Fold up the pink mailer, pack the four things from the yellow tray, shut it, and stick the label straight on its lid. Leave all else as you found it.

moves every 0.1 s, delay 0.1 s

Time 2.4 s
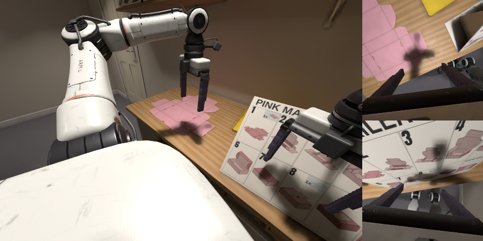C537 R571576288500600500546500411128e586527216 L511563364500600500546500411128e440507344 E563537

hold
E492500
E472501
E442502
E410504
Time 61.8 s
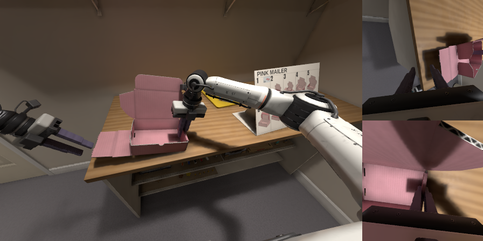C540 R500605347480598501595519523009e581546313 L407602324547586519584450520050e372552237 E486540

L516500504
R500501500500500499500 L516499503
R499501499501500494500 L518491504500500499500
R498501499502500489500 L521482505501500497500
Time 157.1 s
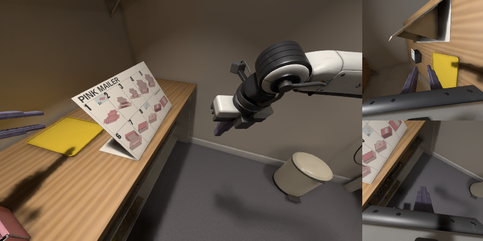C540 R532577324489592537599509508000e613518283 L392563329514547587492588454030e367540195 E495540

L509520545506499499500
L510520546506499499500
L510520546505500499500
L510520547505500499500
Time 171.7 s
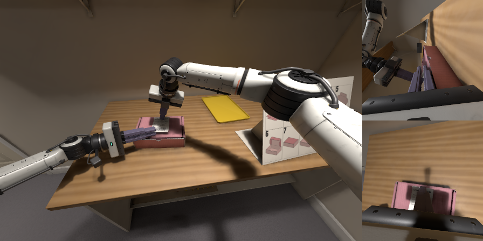C540 R477592365475592530597525503000e557530306 L473589340589512543496598479008e374564249 E495540

L497500501
L488500499
R500506500 L477499498
R500497500499500497500 L465496499
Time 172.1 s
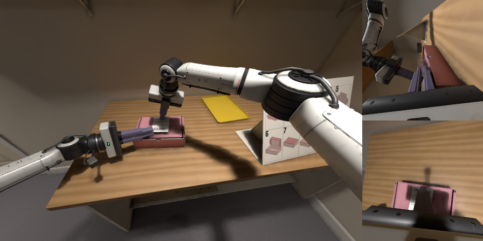C540 R477592365476592529597525503000e557530306 L468589339589512543496598479008e373563246 E495540

R500488500499500494500 L457492500
R499485500500500490500 L453486502
R499490500499500487500 L454482504
R499495500499500487500 L462484505
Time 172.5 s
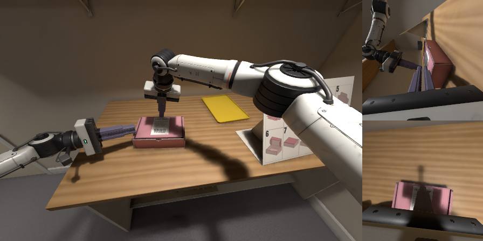C540 R477588365491596528600508503000e546526303 L446582340589512543496598479008e369557240 E495540

R500497500500500489500 L472489504
R500497500500500493500 L486493503
hold
hold
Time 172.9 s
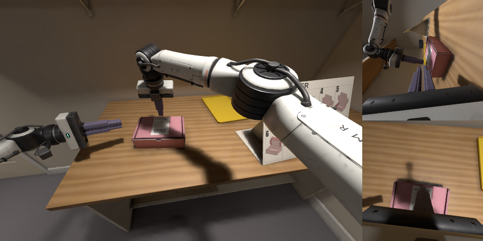C540 R477587365499596527600500503000e536525301 L440580341589512543496598479008e368555240 E495540

L500501500
R500501501500500500527
R501504501
R502507502
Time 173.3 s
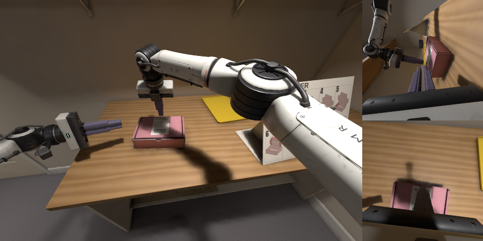C540 R477587365499596527600500503001e536525301 L440580341589512543496598479008e368555240 E495540

R502508502
R501509501
R500510501
R500509500
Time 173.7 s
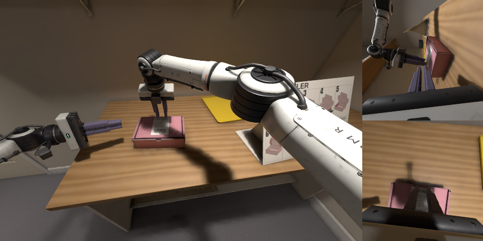C540 R477591366500596527600500503027e537527301 L440580341589512543496598479008e368555240 E495540

R499509500
R500509500
R500509500
R500508500
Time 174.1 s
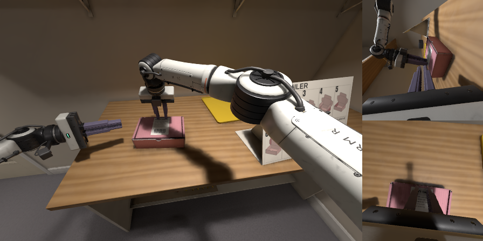C540 R477593366499596528600500503027e537528302 L440580341589512543496598479008e368556240 E495540

R500500500
R499492498
R499489484502500500500
R500493470504500501500
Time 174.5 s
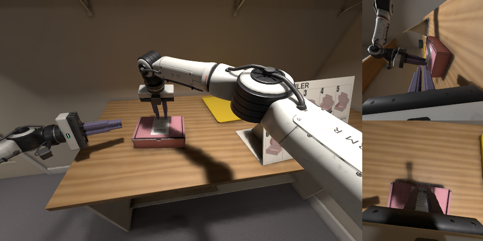C540 R477590362499596528600500503027e540526302 L440580341589512543497598479008e368555239 E495540

R502504476
R501511490501500500500
R500513497
R500512499
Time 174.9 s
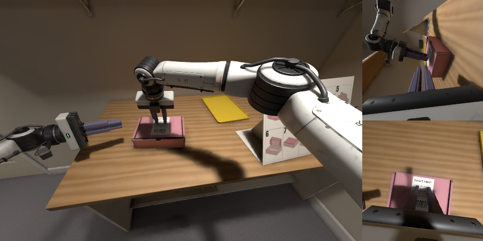C540 R477593356499595532600500503027e546525303 L440580341589512543496598479008e368555240 E495540

R501510500
R501509500 L500501501
R501501500
R501492498
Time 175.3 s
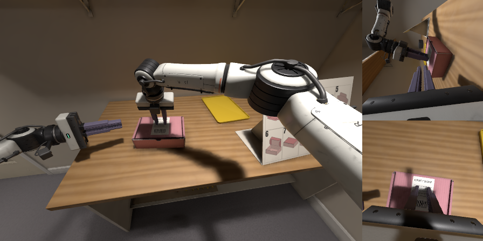C540 R477593356499595531600500503027e546525303 L440580341589512543496598479008e368555240 E495540

R501489485501500500500
R501492471504500500500
R501503476
R501511489
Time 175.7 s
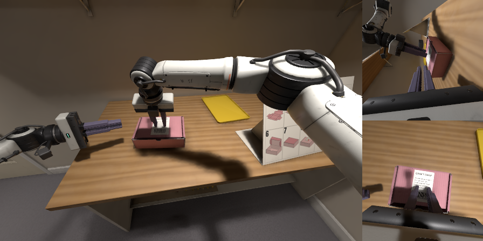C540 R478590347499594535600500503027e550521304 L440580341589512543496598479008e368555240 E495540

R500514497
R500513499
R500511499
R500509499
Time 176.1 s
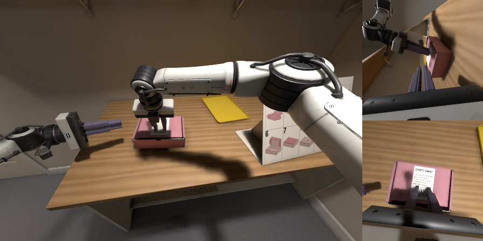C540 R478593347499593536600500503027e550523304 L440580341589512543496598479008e368556240 E495540

R500499499
R500487499
R499484500
R500492500
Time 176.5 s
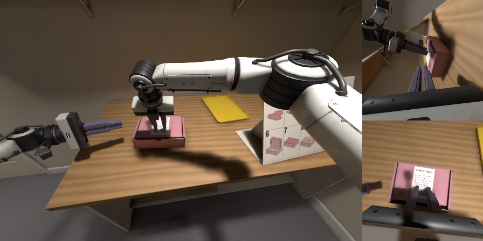C540 R478589346499594534600500503027e551520303 L440580341589512543496598479008e368555240 E495540

hold
hold
R503491498502500506533 L500500500500500500540
R508481496503500511500 L500500500500500500540
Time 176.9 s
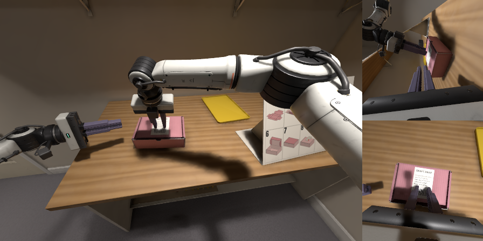C540 R479587346496593535600503503027e554520303 L440580341589512543497598479008e368555239 E495540

R514474495503500514500e546489498 L501500500500500500540
R518472494502500514500e550490495 L500500500500500500540
R527471493501500510500 L500500500500500500540
R535473493501500505500 L500500500500500500525
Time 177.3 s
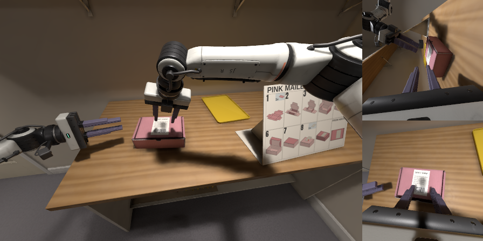C540 R489574343477589540597523503060e575516301 L440580341589512543497598479050e368556240 E495540

R537475494500500502500
R536478495
R530482497
R522488497
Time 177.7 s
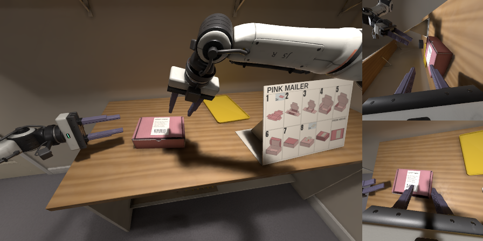C540 R502565341476589540597525503060e591513296 L440580341589512543497598479050e368556240 E495540

R511494499
R504498500
hold
hold
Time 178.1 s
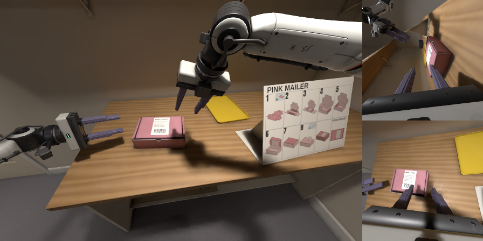C540 R505564341476589539597524503060e593513295 L440580341589512543497598479050e368556240 E495540

hold
hold
hold
hold
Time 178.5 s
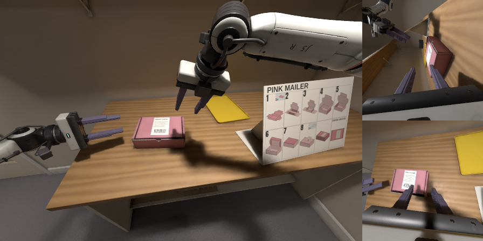C540 R505564341477589539597524503060e593513295 L440580341589512543497598479050e368556240 E495540

hold
hold
hold
hold
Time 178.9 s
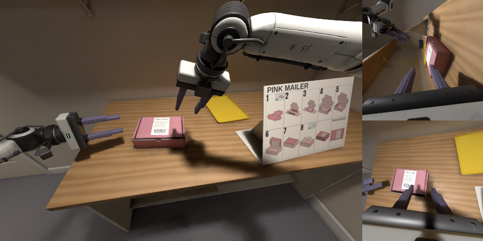C540 R505564341477589539597524503060e593513295 L440580341589512543497598479050e368556240 E495540

done
